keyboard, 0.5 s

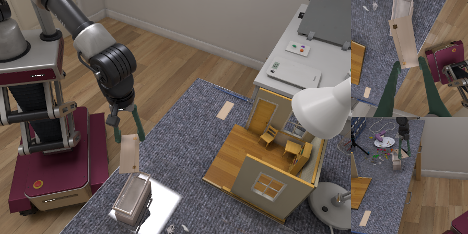R -112 582 450, 3 100 3, -100 4 -9, 52. Camera 746, 3 74 68, 100 -4 0

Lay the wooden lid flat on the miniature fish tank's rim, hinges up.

> d26 f16 s65 i1 e20 x4
